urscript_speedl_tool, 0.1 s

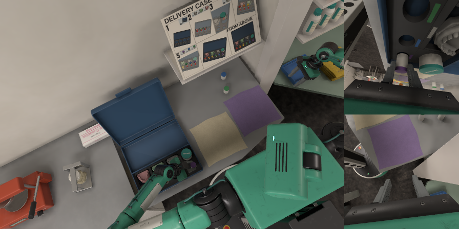R 464 1175 633, -41 91 -12, -27 0 96, 52. L -77 1301 232, 58 77 28, -43 0 90, 29. Base. Camera 1365, -13 92 37, 99 14 0

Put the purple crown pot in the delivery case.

speedl(in_tool([0.000, 0.000, 0.000, 0.00, 0.00, 0.00]), a=5) # right
rq_move(134) # right
speedl(in_tool([0.017, 0.002, 0.018, 0.00, 0.00, 0.00]), a=5) # left
rq_move(199) # left
set_base([0.000, 0.000, 0.00])
